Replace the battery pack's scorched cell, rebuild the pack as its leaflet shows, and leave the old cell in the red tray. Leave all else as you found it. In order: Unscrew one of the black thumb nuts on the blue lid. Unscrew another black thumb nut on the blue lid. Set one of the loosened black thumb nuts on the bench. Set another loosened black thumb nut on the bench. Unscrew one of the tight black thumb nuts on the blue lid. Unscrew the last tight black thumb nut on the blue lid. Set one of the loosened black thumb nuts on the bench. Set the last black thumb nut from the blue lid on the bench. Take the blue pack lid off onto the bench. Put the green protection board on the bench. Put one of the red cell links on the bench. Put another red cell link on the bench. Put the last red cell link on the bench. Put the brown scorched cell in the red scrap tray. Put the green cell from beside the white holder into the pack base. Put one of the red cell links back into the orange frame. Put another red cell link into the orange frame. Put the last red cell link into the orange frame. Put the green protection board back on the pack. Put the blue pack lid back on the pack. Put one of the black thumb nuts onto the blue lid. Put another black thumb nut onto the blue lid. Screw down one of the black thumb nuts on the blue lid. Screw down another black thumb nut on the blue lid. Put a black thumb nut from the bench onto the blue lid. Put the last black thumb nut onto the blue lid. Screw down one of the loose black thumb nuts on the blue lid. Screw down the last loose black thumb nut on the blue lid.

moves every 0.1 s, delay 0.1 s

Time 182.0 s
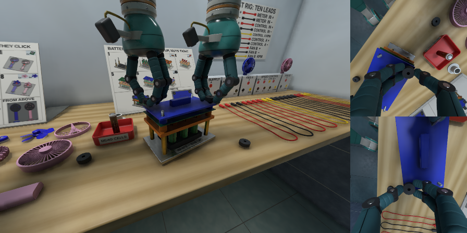C525 R524518320500600500465500594016t500482645i512516646m488515645e595462297 L486518316500600500425500566016t500518645i512485645m488484646e416466288 E494525

R499500500500513500500t500511496m500494498 L501499500500513500500t500489496m500508497
L501499500
hold
R500499501501504500500 L501499500500504500500
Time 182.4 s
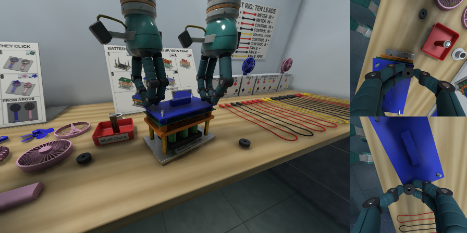C525 R524518320500600500477500597016t500483645i512516646m488515645e595462297 L486518316500600500433500575015t500518645i512485645m488484646e417466288 E494525

R500499501501525500500 L501499500500525500500
R499499501500547500500 L501499500500547500500
R500499501500558500500e500496500 L500499500500558500500
R500499501500561500500 L500498499500561500500
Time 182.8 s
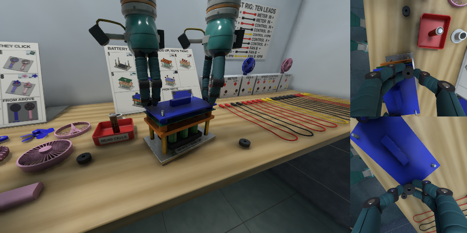C525 R524518320500600500533500594016t500483645i512515646m488515645e595461297 L486518316500600500484500599015t500518645i512485645m488484646e417466288 E494525

R501499501500561500500 L500498499500561500500
R501499501500560500500 L500499500500561500500
R501499500500561500500 L500499499500561500500
R501499500500561500500e500495499 L500499499500560500500
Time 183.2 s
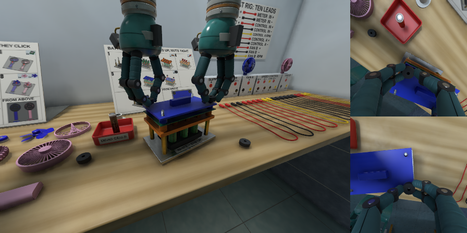C525 R523518320500600499595501533016t500482645i512515646m488515645e595461297 L486518316500600500568500573016t500518645i512486645m488485646e417466288 E494525

R501499500500561499500 L499499499500560500500
R502499500500561499500 L499499499500561500500
R502499500500561499500 L499499499500561501500
R502499500500561500500 L500499499500561501500
